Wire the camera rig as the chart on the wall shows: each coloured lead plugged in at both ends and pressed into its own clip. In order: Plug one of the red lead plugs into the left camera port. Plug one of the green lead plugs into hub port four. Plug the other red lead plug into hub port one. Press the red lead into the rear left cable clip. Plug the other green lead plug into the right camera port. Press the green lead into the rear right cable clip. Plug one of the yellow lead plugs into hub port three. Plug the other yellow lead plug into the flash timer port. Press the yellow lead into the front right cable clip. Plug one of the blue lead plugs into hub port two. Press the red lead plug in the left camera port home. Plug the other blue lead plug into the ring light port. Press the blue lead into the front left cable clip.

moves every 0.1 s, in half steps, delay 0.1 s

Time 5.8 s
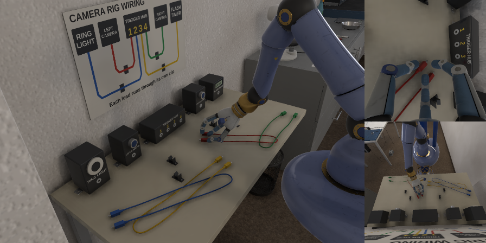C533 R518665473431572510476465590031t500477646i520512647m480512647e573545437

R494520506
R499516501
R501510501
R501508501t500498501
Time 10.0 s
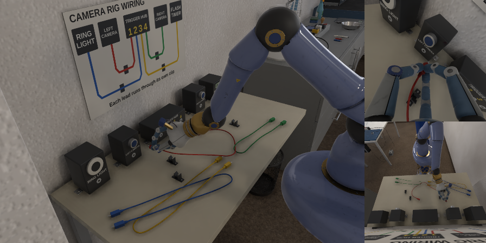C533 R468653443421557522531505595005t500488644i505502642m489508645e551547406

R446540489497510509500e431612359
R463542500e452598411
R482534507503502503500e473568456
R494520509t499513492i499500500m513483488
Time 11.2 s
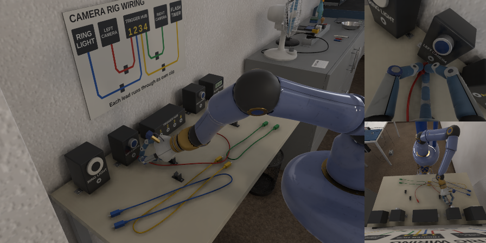C533 R458663442420553526536509593007t500487645i506503642m488508645e536571377

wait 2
R496502504501502501500e494526475
R490500507503502503500e491548455
R487500507t500506497e493540468
R490498507t500507496i498498499m506492496
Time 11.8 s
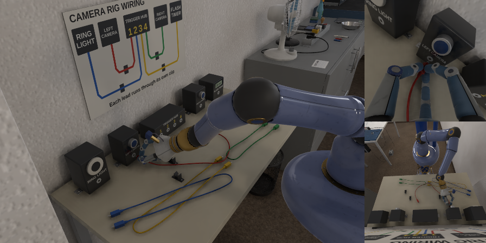C533 R457663442419553527536508593007t500487645i506504642m488508645e535576373

R493500507t500506497i500499500m504493497
R493500504t500505497i501500500m503493497
R494500503t500504498
R496500504t500505498i500501500m505493497
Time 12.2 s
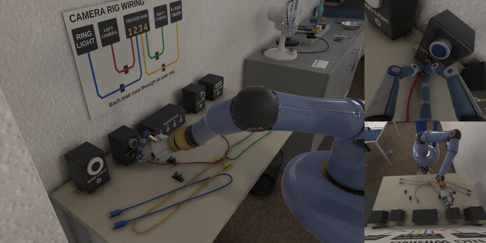C533 R455663444419552527536508593006t500487644i505503642m488508645e534578372

Rt500507496i497499498m508492495
Rt500508496i495497497m510491494
R496500501t500510495i494496496m511490493
Rt499511494i494496496m513488491
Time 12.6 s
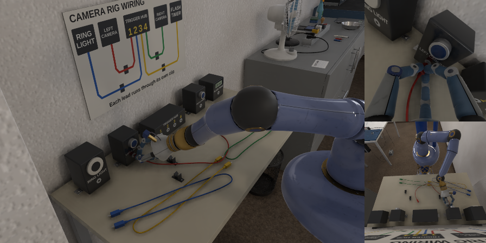C533 R455663444419552527536508593005t500488644i504503641m487508645e534578372

Rt499512493i493495495m514487490
hold
hold
Rm514488490
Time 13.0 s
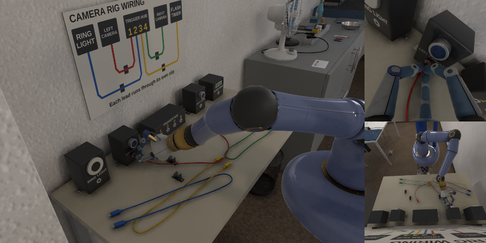C533 R455663444419552527536508593004t500488644i503502641m488508645e534578373

Rt499514492i490494493m518486488
R497502500t499520487i484490486m524483481
R497504500i483489485m525482480
R494506503t499520487
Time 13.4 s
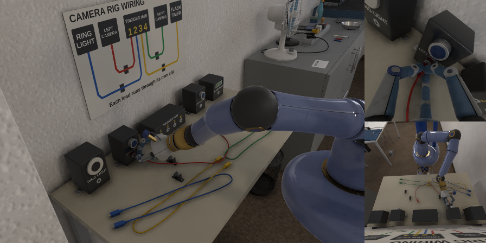C533 R455663444419552527536508593004t500488643i503502641m489508644e534578373

R492506506t499520487
R489506506t499520487
R487506507t499520487
R487506507
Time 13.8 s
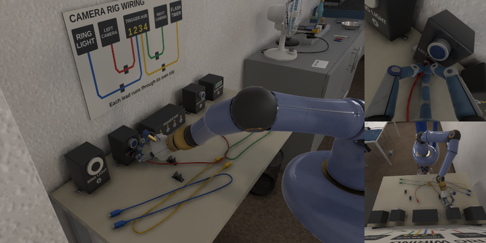C533 R454663445419552527536508593003t500488643i503502640m489508644e534579373

R487506507
hold
hold
R496504501
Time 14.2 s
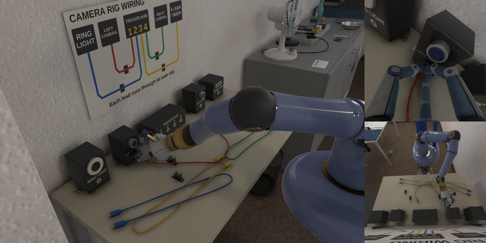C533 R453663445419552527536508593003t500488643i503501640m489508644e533579374

R499504499
R499504499
R499504499500500500500
hold
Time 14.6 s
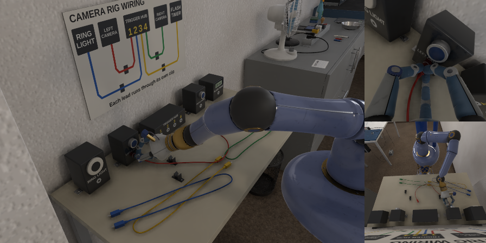C533 R454663445419552527536508593003t500488643i503502640m489508644e533579373

hold
Rt500516491i487492490m519486487
Rt500505497i495497497m507495496
Rt500499500i501500500m499500500
Rt500499500i501501500m499500500
Rt500499500i502501500m499500500
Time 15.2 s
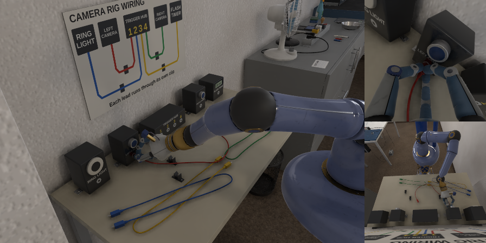C533 R454663445419552528537508593005t500487643i503502640m488509645e534579373

Rt500498500i503502501m498501500
Rt500496500i504502501m497501500
Rm497501500
Rt500497500i504502501
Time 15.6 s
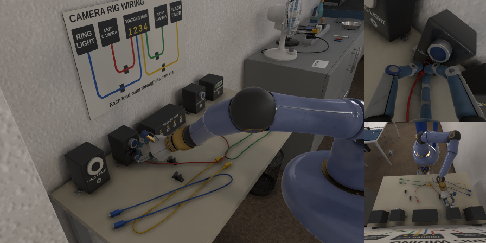C533 R453664445419552527536508593011t500485644i506503641m486510645e533579373

Rt500497502i508505504m497501501
R503496500t500496502i510506504m496501501
R518478496t500496502i509505504
R538460493i506504503
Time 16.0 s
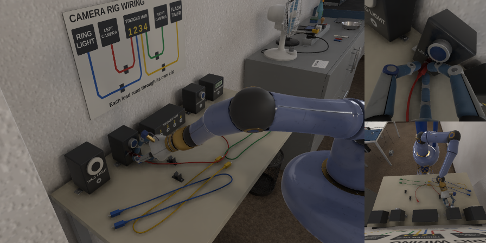C533 R453664445419552527536508593021t500480645i513508644m483511646e533579373

R562452499503494494500t500498501i504502502m498500501
R579454513508488489500
R594466536513482484500i501501500
R604482554514478480500t500499500i501501500
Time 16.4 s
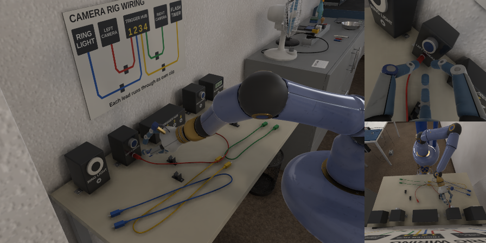C533 R465655445420554526533504594030t500477646i519511646m480511647e538568372

R607494565517474477500
R605500567520472477500e492500551
R607504565522472477500
R607506565524472479500
